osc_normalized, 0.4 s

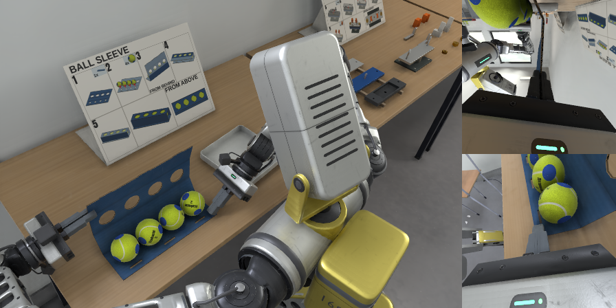R 318 -30 18, 13 74 -66, 99 -17 1, 0. L 455 236 140, -15 -98 13, 97 -12 23, 2. Base. Camera -110 495 899, 42 -57 -70, -77 -64 6

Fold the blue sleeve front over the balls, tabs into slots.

[-0.002, 0.004, 0.005, 0.000, 0.000, 0.000, 0.92, -0.108, 0.013, 0.012, -0.027, -0.205, 0.004, 0.99, 0.000, 0.000, 0.000]
